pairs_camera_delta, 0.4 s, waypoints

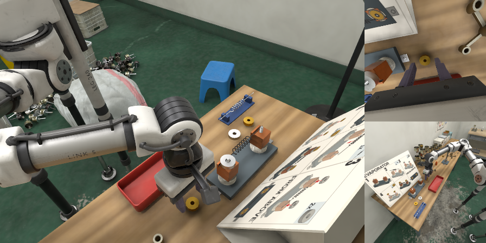R 18 162 532, 12 71 69, -73 54 -43, 48. Camera 527, -10 -71 -70

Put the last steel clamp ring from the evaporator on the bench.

position x=+4 y=-54 z=-45 rotation rx=-5.3 ry=+9.3 rz=+3.5
